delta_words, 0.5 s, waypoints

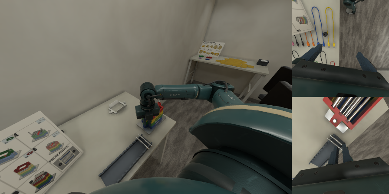R 7 433 334, 0 100 1, 97 0 23, 14. L -431 354 -274, 0 100 0, 58 0 -81, 110. Base. Head -36 37. Camera 581, 0 61 80, 100 0 0

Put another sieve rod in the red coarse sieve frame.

R left 30 down 86 near 41 ccw 32 L down 1 B500500500
